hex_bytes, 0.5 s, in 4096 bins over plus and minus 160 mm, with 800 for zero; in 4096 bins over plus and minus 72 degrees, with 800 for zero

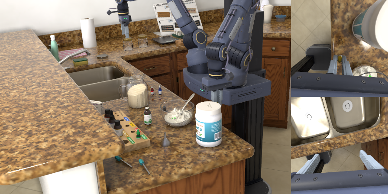R -162 492 2340, 0 100 1, -24 0 97, 110. L 252 622 1445, 0 100 0, -94 0 -34, 11. Base. Camera 732, -3 37 93, 100 7 0

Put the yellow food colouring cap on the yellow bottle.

8008008008008008000006AE81F8818058003C3FF5800800800
